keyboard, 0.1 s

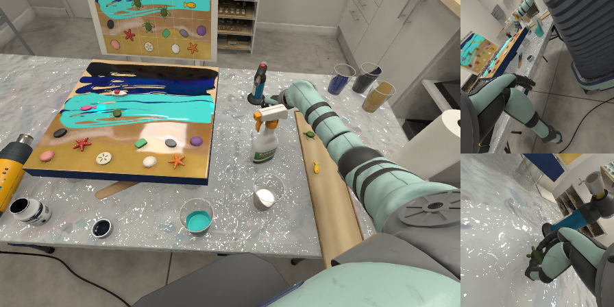R 171 613 592, 0 100 0, -55 -1 84, 9, tips 14 23 90, 15 54 91, 5 36 59. L -563 509 -92, 6 100 -5, -66 0 -75, 81, tips 13 16 100, 18 -95 101, 3 -95 102. Base. Head -25 50. Camera 610, 4 83 56, 100 -5 0

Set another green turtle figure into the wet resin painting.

R> r1 x2
